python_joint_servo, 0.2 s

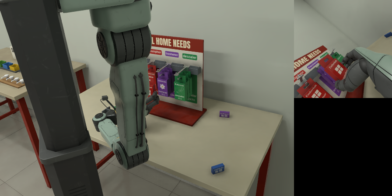R joints -99 3 83 83 98 -3, 272 441 916, 78 62 5, 61 -78 16, 54, tips 19 17 149, 30 92 150, 8 88 150, -13 52 68. Torso joints 617. Base. Camera -78 -659 1522, 26 84 -47, 94 -34 -9
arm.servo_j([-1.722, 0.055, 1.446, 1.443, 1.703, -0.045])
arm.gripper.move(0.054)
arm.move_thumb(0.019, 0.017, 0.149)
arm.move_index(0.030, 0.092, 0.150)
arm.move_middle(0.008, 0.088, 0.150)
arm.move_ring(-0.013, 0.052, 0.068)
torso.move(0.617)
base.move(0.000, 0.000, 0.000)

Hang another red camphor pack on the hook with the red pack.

arm.servo_j([-1.754, 0.197, 1.305, 1.496, 1.787, -0.054])
arm.gripper.move(0.039)
arm.move_thumb(0.022, 0.034, 0.147)
arm.move_index(0.030, 0.084, 0.149)
arm.move_middle(0.007, 0.080, 0.148)
